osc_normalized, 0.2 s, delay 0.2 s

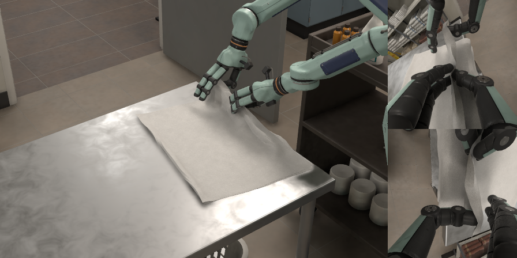R 710 -416 18, 27 27 -92, 66 65 38, 35, tips 0 33 128, 15 91 178, -15 91 178. L 643 -317 43, 74 -25 -62, -62 -62 -48, 0, tips 0 7 177, 15 -6 178, -15 -5 179. Camera 483 1478 1191, 14 -81 -57, -99 -17 0

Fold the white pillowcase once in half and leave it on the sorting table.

[0.004, -0.006, -0.002, 0.000, 0.000, 0.000, 0.53, 0.000, 0.000, 0.000, 0.000, 0.000, 0.000, 0.000, 0.000, 0.000, 0.000, 0.000, 0.000, 0.000, 0.000, 0.000, 1.00, 0.000, 0.000, 0.000, 0.000, 0.000, 0.000, 0.000, 0.000, 0.000]
